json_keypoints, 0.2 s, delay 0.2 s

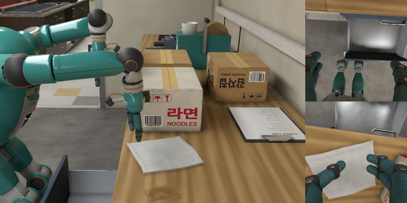R 601 -440 937, 5 19 -98, -20 96 18, 39, tips 0 -29 146, 12 27 146, -12 27 146. L 436 -51 993, 0 0 -100, 0 -100 0, 126, tips 0 75 145, 12 -74 147, -12 -74 147. Camera 650 -1397 1387, 0 94 -35, 100 0 0
{"right": {"points": [594.5, -462.4, 1054.5, 606.7, -468.3, 931.6, 595.1, -411.1, 942.0], "thumb": [0.0, -29.0, 145.6], "index": [11.5, 27.4, 146.2], "middle": [-11.5, 27.4, 146.2]}, "left": {"points": [436.6, -51.2, 1113.1, 436.4, -124.2, 993.1, 436.5, 21.9, 993.1], "thumb": [0.0, 75.1, 145.4], "index": [11.5, -74.1, 146.5], "middle": [-11.5, -74.1, 146.5]}}

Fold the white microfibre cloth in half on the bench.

{"right": {"points": [628.2, -412.7, 1081.1, 646.9, -433.3, 960.6, 629.2, -376.1, 963.0], "thumb": [0.0, -29.5, 145.1], "index": [11.5, 28.3, 146.1], "middle": [-11.5, 28.3, 146.1]}, "left": {"points": [436.4, -51.3, 1113.5, 436.4, -124.3, 993.5, 436.4, 21.8, 993.5]}}
